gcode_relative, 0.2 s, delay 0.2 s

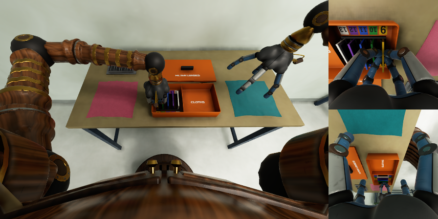R 520 -417 1060, 0 22 -97, -71 68 16, 195, tips 0 -110 179, 109 0 179, 0 109 179, -109 0 179. L 503 37 913, 7 1 -100, -71 70 -4, 11, tips 0 15 178, 14 -1 178, 0 -16 178, -15 0 178. Base. Head 0 61. Camera 101 -3 1526, 48 0 -88, 0 -100 0

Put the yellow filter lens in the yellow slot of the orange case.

T2 G91 G1 X0.0 Y0.0 Z0.0 A0.0 B0.0 C0.0 S16.7
T2 M100 (thumb) 0.0 1.3 -0.2
T2 M100 (index) 2.5 0.4 0.1
T2 M100 (middle) -0.5 -2.6 0.4
T2 M100 (ring) -2.2 0.0 0.1
